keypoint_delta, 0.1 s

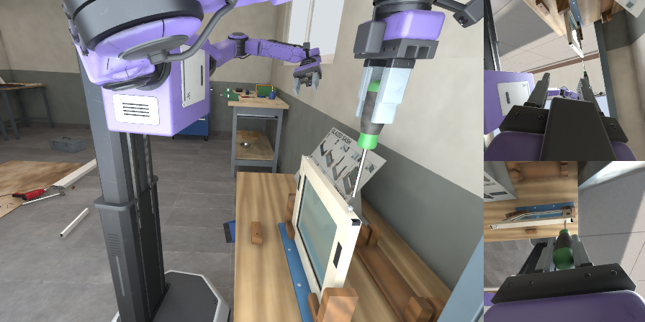R 201 51 355, 1 100 1, 11 1 -99, 30. L 228 57 875, -23 52 -82, 83 -33 -44, 55. Base. Camera 496, 2 37 93, 100 -5 0

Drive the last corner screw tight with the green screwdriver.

R499506499504501469498500530 L500500500 B500500500
